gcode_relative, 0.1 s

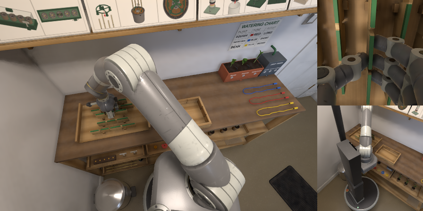R 436 499 81, 6 2 -100, 95 29 7, 0, tips 0 -13 175, 30 10 178, 0 10 178, -30 10 178. Base. Head 5 58. Camera 9 163 885, 53 5 -85, 9 -100 0

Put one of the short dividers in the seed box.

G91 G1 X-0.1 Y0.2 Z4.7
